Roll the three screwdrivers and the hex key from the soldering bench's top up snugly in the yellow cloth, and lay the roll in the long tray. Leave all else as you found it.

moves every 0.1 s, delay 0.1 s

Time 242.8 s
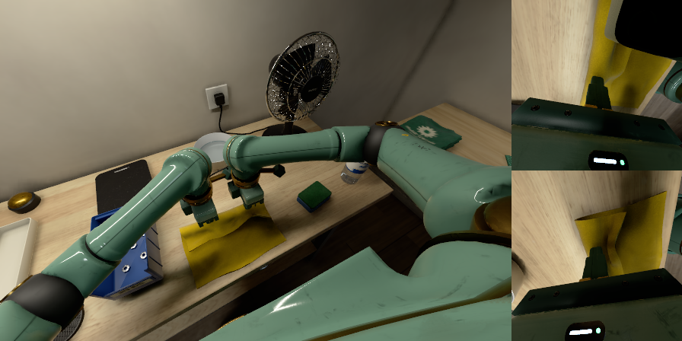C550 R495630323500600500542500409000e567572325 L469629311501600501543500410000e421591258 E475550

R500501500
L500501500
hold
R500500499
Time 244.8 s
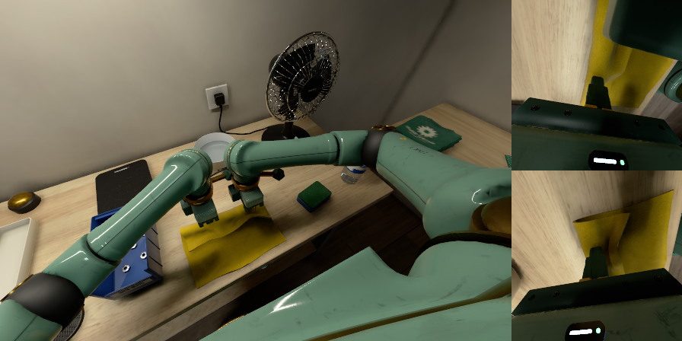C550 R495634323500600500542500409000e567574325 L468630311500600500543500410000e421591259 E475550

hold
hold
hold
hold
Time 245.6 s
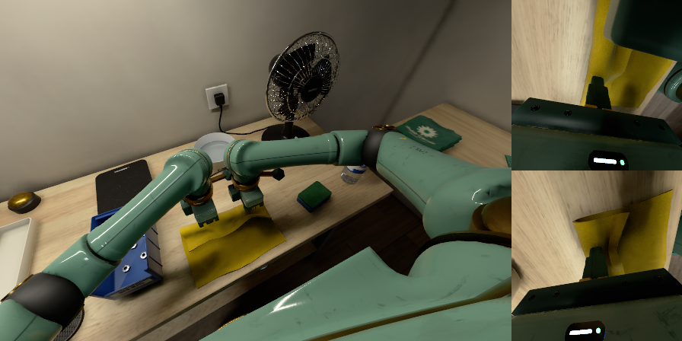C550 R495633323500600500542500409000e567573325 L468630311500600500543500410000e421591259 E475550

L500501500
hold
R500501501 L500501501
R499501502 L499501502
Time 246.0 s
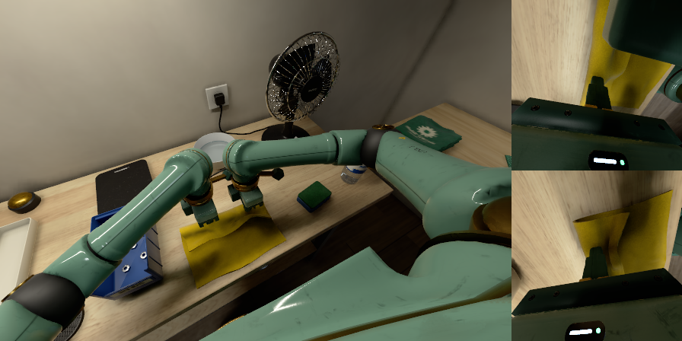C550 R495634323501600500542500409000e567573325 L468630311500600500543500409000e422591259 E475550

R498500503 L499500502
R498500504 L498500503
R498500504 L498501503
R499500503 L499500503
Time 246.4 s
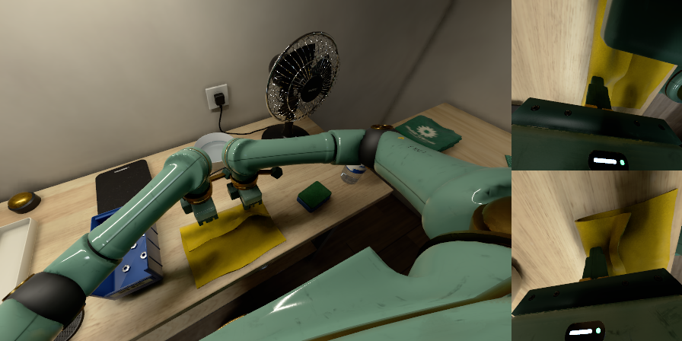C550 R494634325501600500542500409000e566573325 L468630312500600500543500410000e422590259 E475550

R499500503 L499500503
R498500504 L498500503
R498500504 L498500503
R498501504 L499500503
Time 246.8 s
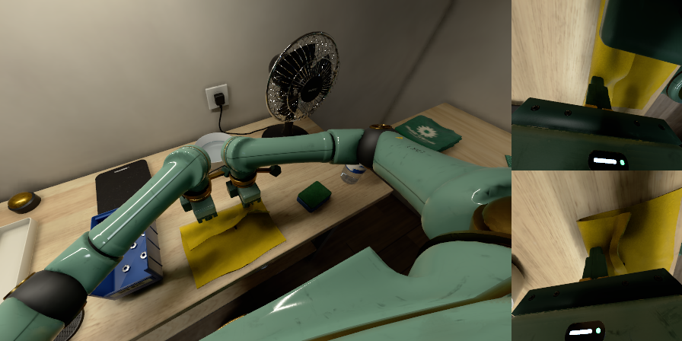C550 R493634326501600500542500409000e565573325 L467630314500600499543500410000e422590259 E475550

R498501504 L499500502
R498500503 L498501502
R498500503 L498500503
R498501503 L498500503
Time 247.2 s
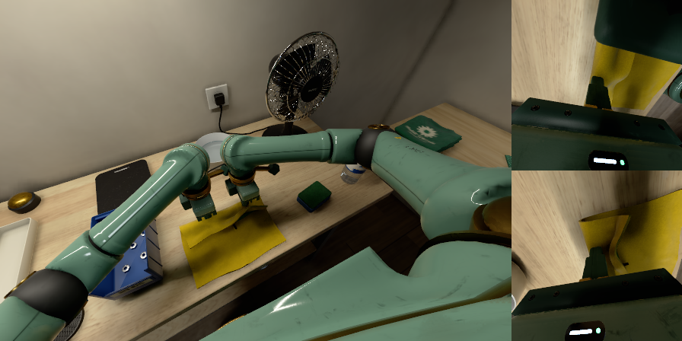C550 R492634328501600500542500409000e564573325 L466630315500600500543500410000e423590260 E475550

R498501504 L498501503
R498500504 L498500503
R499500502
hold
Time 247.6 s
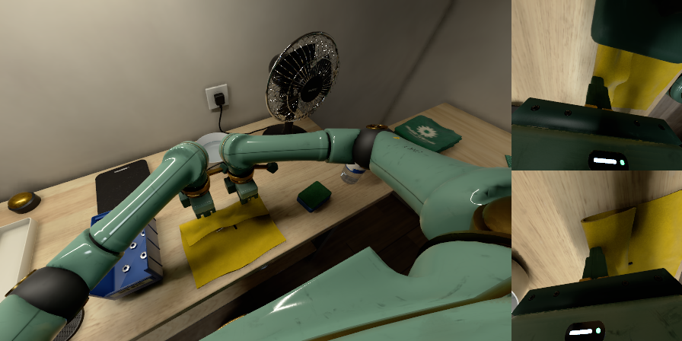C550 R492635329501600500542500409000e563573325 L466630317500600500543500410000e423589260 E475550

hold
hold
hold
R501493499 L500494498501501500500
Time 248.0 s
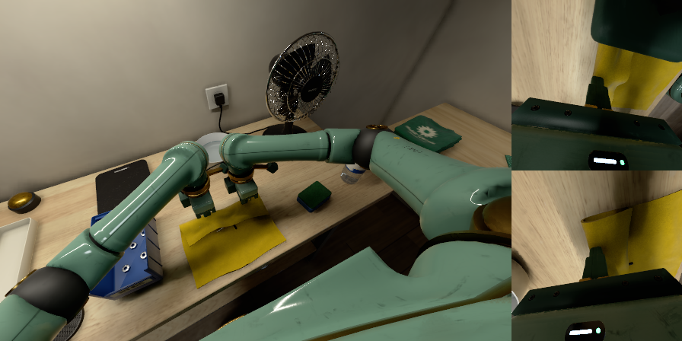C550 R492635329501600500542500409000e563573325 L466630316500600500543500410000e423589260 E475550

R501486497500501500514 L500487495501501499514
R503484494500501500507 L501487489500500499508
R506486488500500500511 L502490482500500500505
R510488479 L503493474
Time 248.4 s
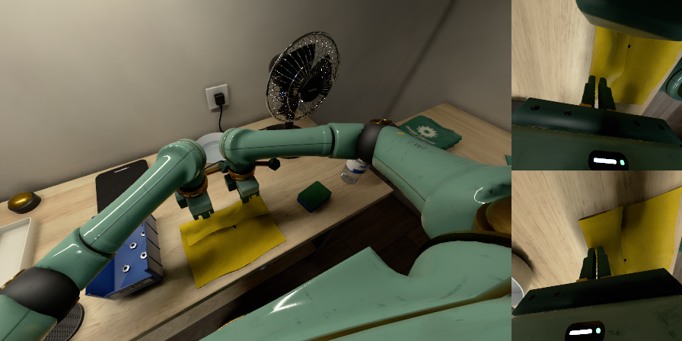C550 R493629327500600500542500409016e566570326 L466626312500600501542501409007e418588260 E475550

R515491470500500500507 L505496466499500500517
R517495467 L506499463e486503489
R517499468500500500506 L506502463499500500505
R517503468 L508506465
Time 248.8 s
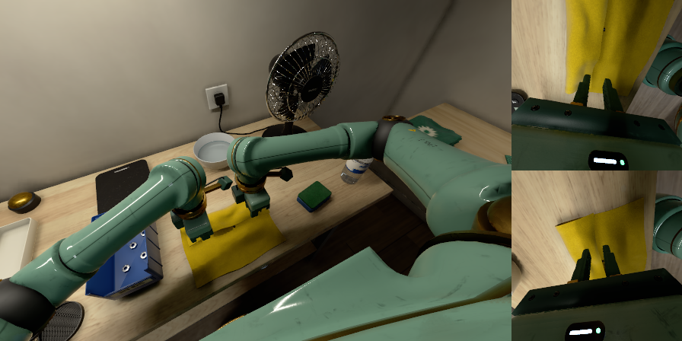C550 R500626313500600501542501409029e571569326 L468625297500600501542501409029e412589255 E475550

R516505469499500499503 L509509467499500500503
R514510472 L510514469e501514485
R511515476 L509519474
R507519483 L506521483
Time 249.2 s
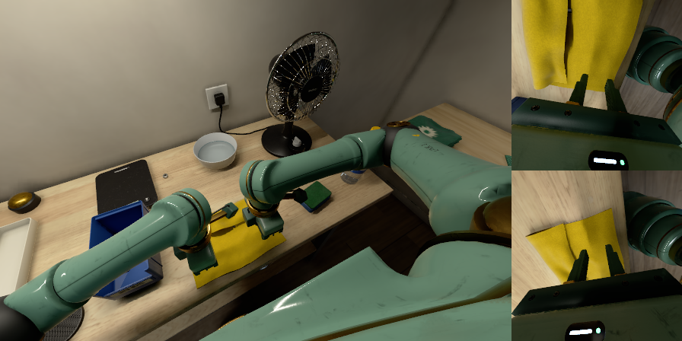C550 R506631301501600500542500409032e575572324 L472631284500600500542500409032e411594249 E475550

R505520490 L502521491
R502517495 L500517496
R501512498 L500512498
R500507500 L501506499
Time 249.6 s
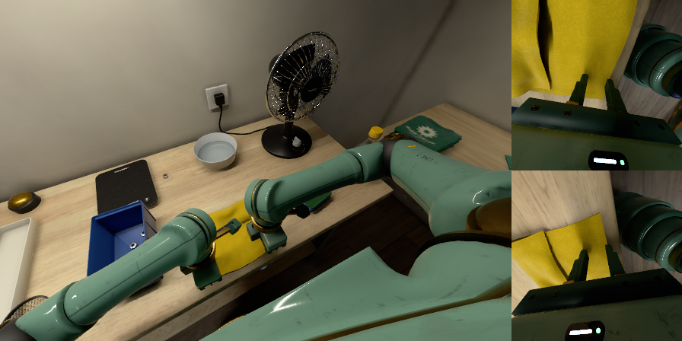C550 R507638298501600500542500409032e576577321 L473639281500600500542500409032e413599243 E475550

hold
L500500500
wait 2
R500500500 L501501501
R500502500500499501500 L502502502
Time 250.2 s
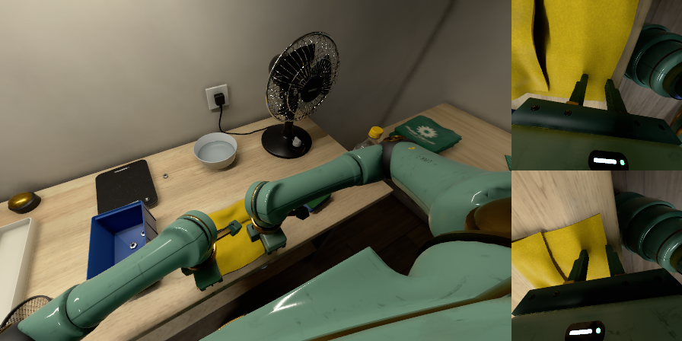C550 R507639299501600500542500409032e576577321 L473639281500600500542500409032e413600243 E475550

hold
R500502500 L501502500
R500503500
R500502500500500500496 L500501500500500500496
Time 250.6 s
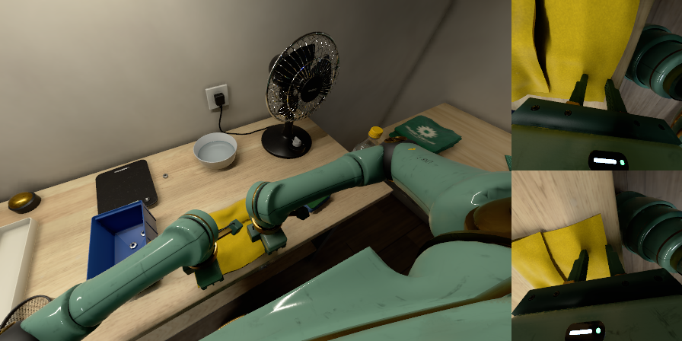C550 R507640299500600500542500409032e576578320 L473640282500600500542500409032e414600243 E475550

L500502500
hold
hold
R500502499500500500496 L500502499500500500496
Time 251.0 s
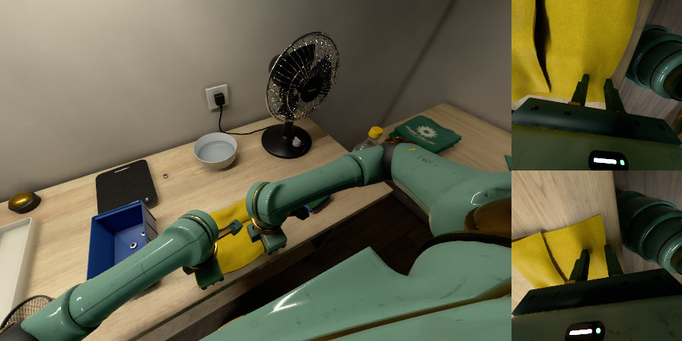C550 R507640299500600500542500409028e576578320 L473640282500600500542500409028e414600243 E475550

hold
R501502499500500500497 L500502499500500500497
hold
R500502499500500500497 L500502499500500500497
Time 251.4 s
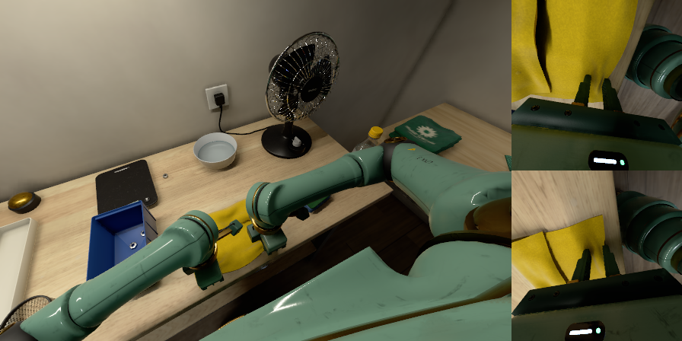C550 R507640299499600501542501409022e576578320 L473640282500600501542501409022e414600243 E475550

hold
R501502500499500499496 L500502500499500500497
hold
R500502500500500500500 L500502499500500500497
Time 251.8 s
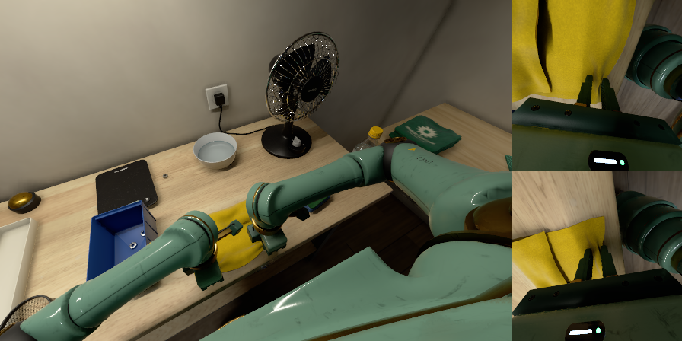C550 R507640299500600500542500409016e576578320 L473640282500600500542500409017e414600243 E475550

hold
R500502499500500500496 L500502499500500500497
hold
R501502499500500500497 L500503499499500500497
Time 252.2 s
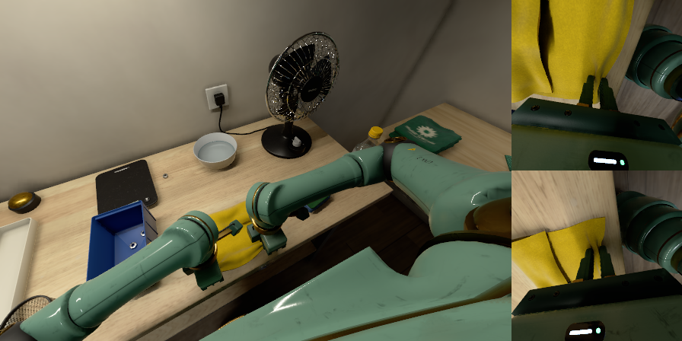C550 R507640299500600501542501409012e576578320 L473640282500600501542501409012e414600243 E475550

hold
R500502500499500500497 L500502500
hold
L500502499500500500497
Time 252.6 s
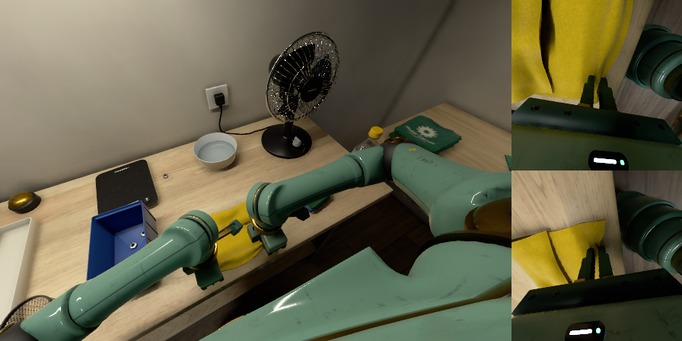C550 R507640299499600500542501409008e576578320 L473640282500600500542500409010e414600243 E475550

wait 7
L500503499
hold
L500502499
hold
hold
hold
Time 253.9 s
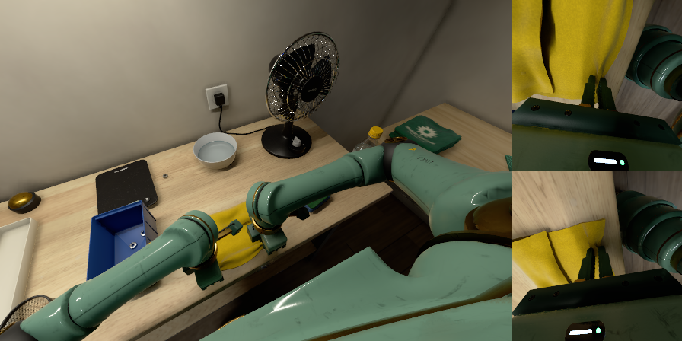C550 R507640299499600500542500409008e576578320 L473640282500600501542501409008e414600243 E475550

hold
hold
hold
hold
hold
hold
hold
L500503499
hold
L500502499
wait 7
L500503499
hold
L500502499
hold
hold
hold
hold
hold
hold
L500503499
hold
L500502499
hold
hold
hold
hold
hold
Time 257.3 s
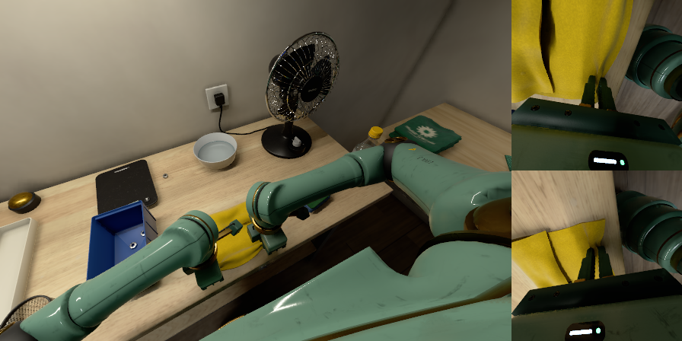C550 R507640299499600500542500409008e576578320 L473640282500600501542501409008e414600243 E475550

hold
L500503499
hold
L500502499
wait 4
R500501500 L500500500
R500498500 L500498500
R499495500500501499500 L500495501499499500500
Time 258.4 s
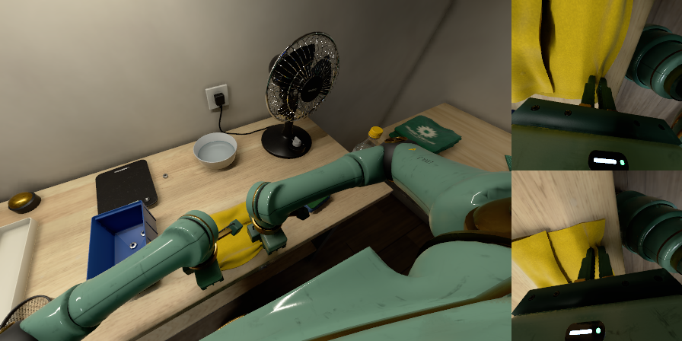C550 R507639299499600500542500409008e576577320 L473639282500600501542501409007e413599244 E475550

R499492500 L500491501
R498490501 L499489502
R497489502 L499489504499500499500
R496490504499500499500 L498490505
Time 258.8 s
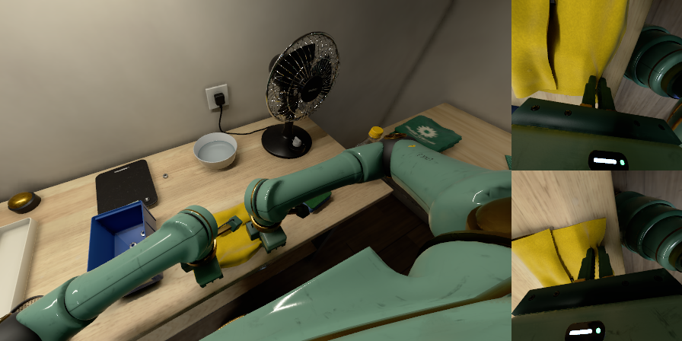C550 R506636299500600500542500409008e575575322 L473635283500600500542500409006e412596247 E475550

R497491505498500499500 L497491505498500499500
R497490507498500499500 L497491506
R497490507498500499500 L497491507498500499500
R497490507498500499500 L497491508498500499500
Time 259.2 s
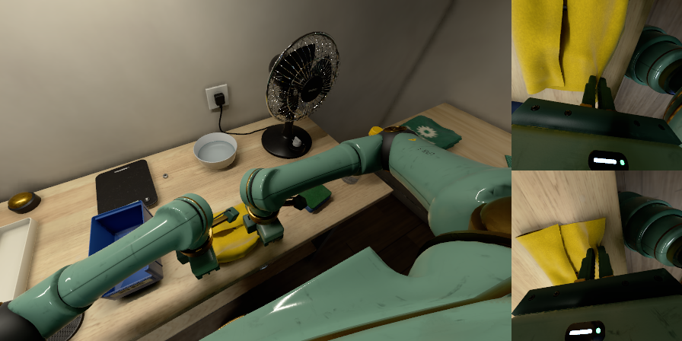C550 R505631302502600498542497409008e573572324 L472631285501600497542497410006e411592250 E475550

R497492507498500499500 L497493508498500499500
R497493508498500499500 L496493508
R497493508498500499500 L496493508499500499500e500496504
R496494509 L495493508498500499500
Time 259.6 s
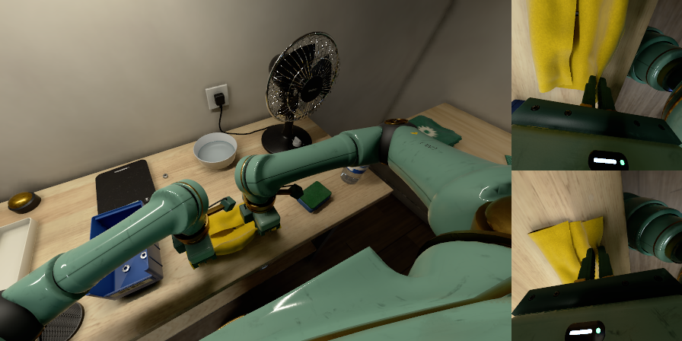C550 R504628305503600494542494409008e572569326 L470628289503600495542494410006e410590253 E475550

R495495509499500499500 L494493509498500499500
R495496509498500499500 L495494510498500499500
R495495509498500499500 L495494509498500499500
R496495509498500499500 L495493509
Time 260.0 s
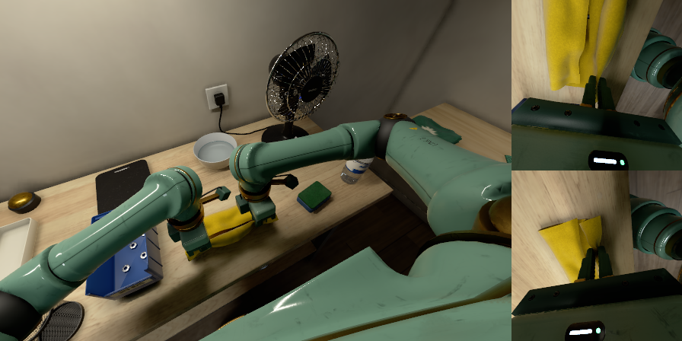C550 R502626309505600492541491409008e570567327 L468625293504600491542490410006e410587255 E475550

R496495508 L495493509498500499500
R496494508499500500500 L495494509498500499500
R496493508498500499500 L496494509498500499500e502497505
R497493508498500499500 L496493509
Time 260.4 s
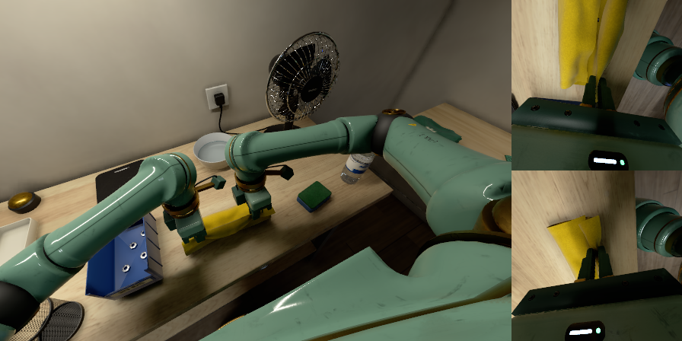C550 R500623313505599489541488410008e568565328 L466623297506599489542487410006e409584258 E475550

R498494507498500499500 L496492508499500500500
R497493507 L497492507498500499500
R496492507499500499500 L497492507498500499500
R497492506498500499500 L497492506498500499500
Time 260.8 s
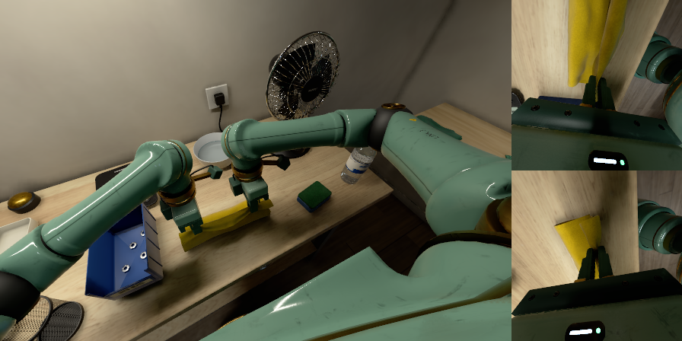C550 R498620317507599487541485410008e566562329 L464619301507599486542484411006e409581260 E475550

R498494505 L497493505
R499496503 L498495503
R499497502 L499498502
R499498501500500500500 L500499501499500500500
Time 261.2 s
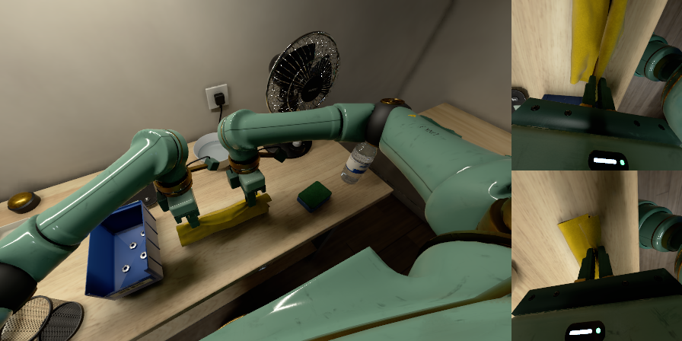C550 R497618319508599485541483410008e566561330 L463617303508599485542483411006e409579262 E475550

L500499500
hold
hold
hold
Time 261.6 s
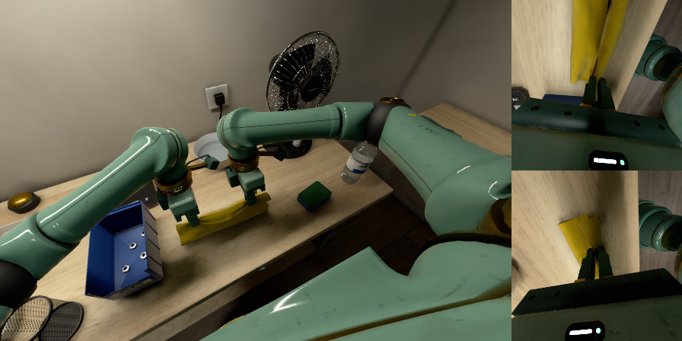C550 R497618319508599485541483410008e565561330 L463617303508598484542482411006e409578262 E475550

hold
hold
hold
hold
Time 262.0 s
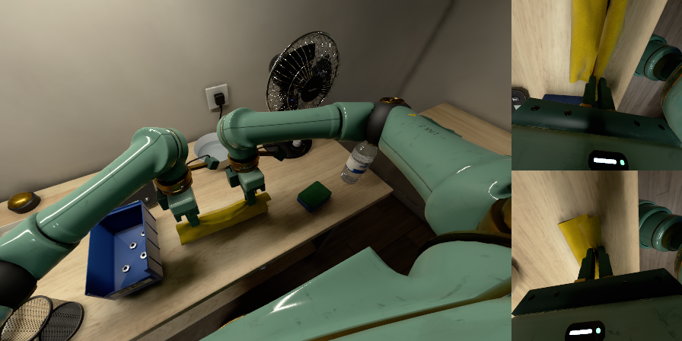C550 R497618319508599485541483410008e566561330 L463617303508598484542482411006e409578262 E475550

R500499501 L500499501
R499498502499500500500 L500499502
R498497503 L499498503
R498497504499500499500 L499497504499500499500
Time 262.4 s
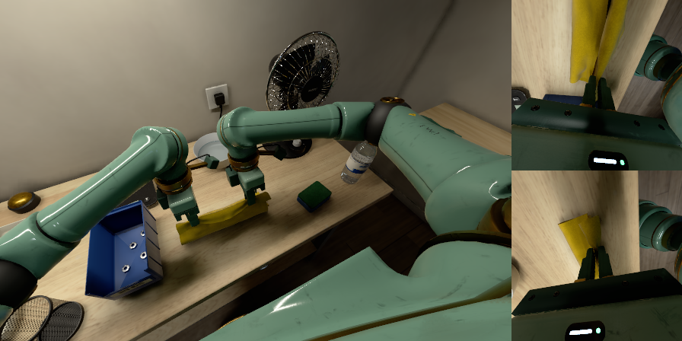C550 R497617320508598484541482411008e565561330 L463616304508598484542482411006e409578262 E475550

R497496505499500499500 L499497505
R497496505 L499497505
R498496505499500500500 L498497505
R498496505498500500500 L497496504499500499500
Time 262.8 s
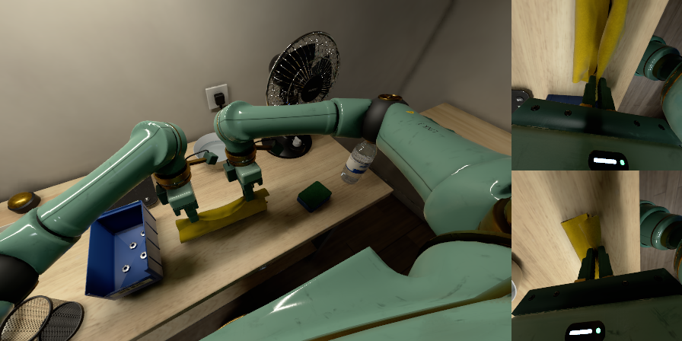C550 R496616322509598483541481411008e564559330 L462615306508598483542481411006e410577264 E475550

R497497506 L497496504
R497497506499500499500 L497497505499500500500
R498497506 L498497505499500500500
R498498505499500499500 L498497505499500499500
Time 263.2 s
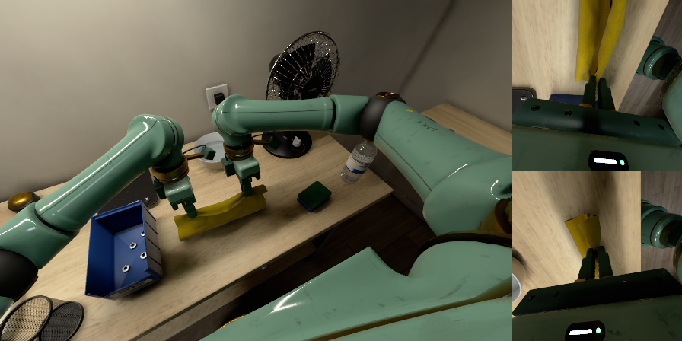C550 R495614325510598480541478411008e562558331 L461614309509598481541479411006e411575265 E475550

R498497505 L498498505499500499500
R498497505499500500500 L498498504
R498497505499500500500 L498499504499500500500
R498498504 L498499504
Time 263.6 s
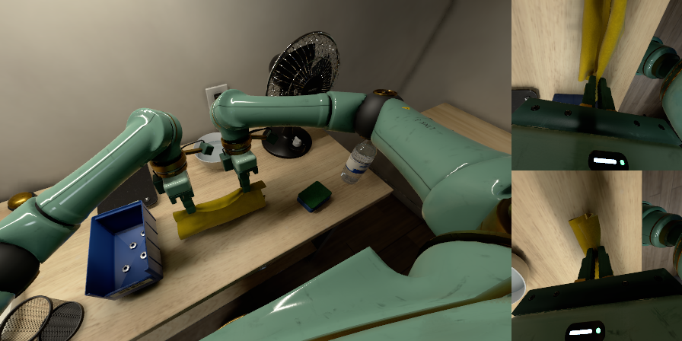C550 R494614327510597479541476412008e560557331 L460613311510597479541477412006e411574266 E475550

R498498503 L499499503
R498499502500500500500 L499499502e499495502
hold
hold
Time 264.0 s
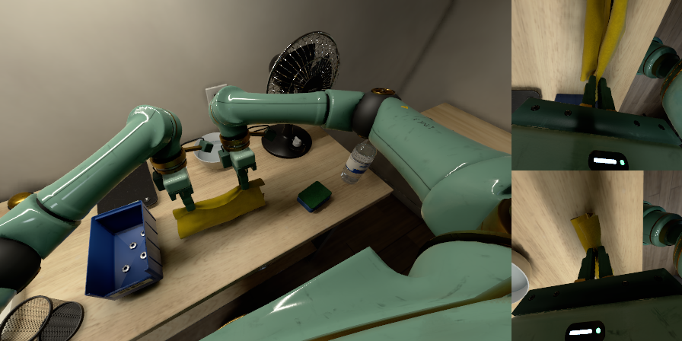C550 R493613328510597478541476412008e559557331 L459613312510597479541477412006e411572267 E475550

hold
hold
hold
hold
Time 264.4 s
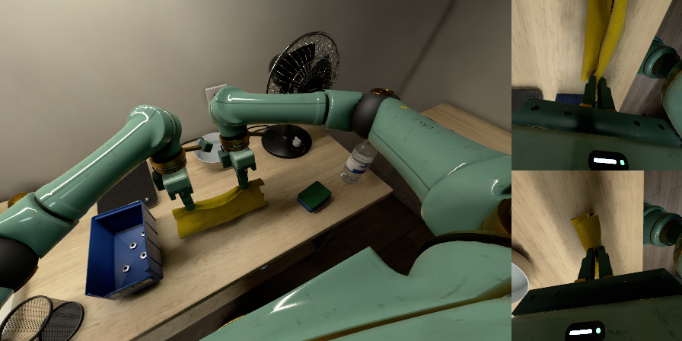C550 R493613328510597478541476412008e559557331 L459613312510597479541477412006e411572267 E475550

R499500502 L499501501499500499500
R498501504499500499500 L498502504
R496502506 L498502506499500499500
R496502508499500500500 L497503507
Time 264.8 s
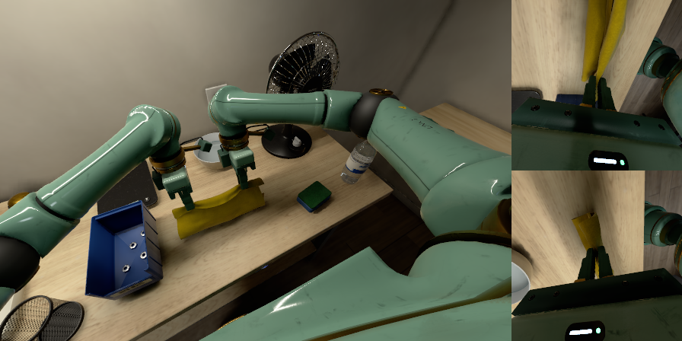C550 R492614330511597477540475412008e557557331 L459614314511597478541475412006e412572267 E475550

R496503508499500500500 L496504508498500500500
R496505509 L496504509498500499500
R496506510499500500500 L495505509498500499500
R496507510 L495505507
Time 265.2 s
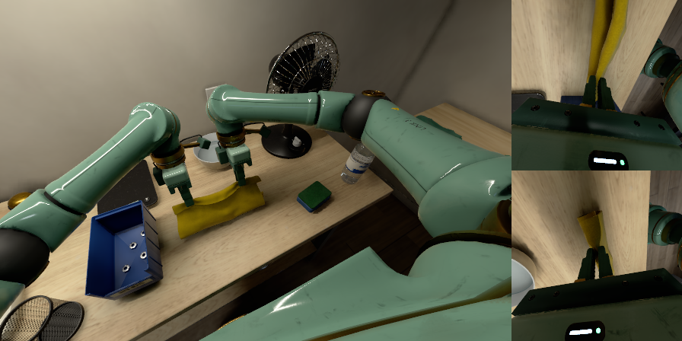C550 R490616334511596476540473413008e554559331 L457616317512596475541472413006e415572269 E475550

R496507508500500499500 L496505507499500499500
R497507507500500499500 L496506506498500499500
R497507507 L497507506498500499500
R496508507499500500500 L498508506499500499500
